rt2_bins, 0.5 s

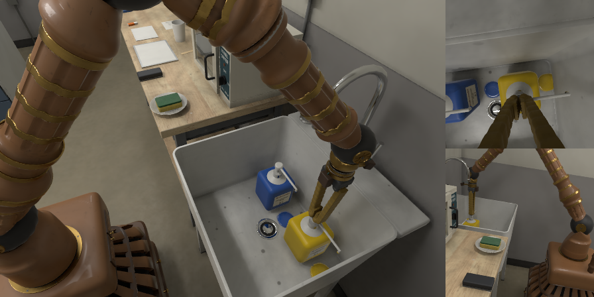R 846 -240 783, 0 0 -100, 0 -100 0, 0. Camera 411 -513 1531, 26 64 -72, 92 -39 -1

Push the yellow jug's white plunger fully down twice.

0 98 128 206 128 128 128 178
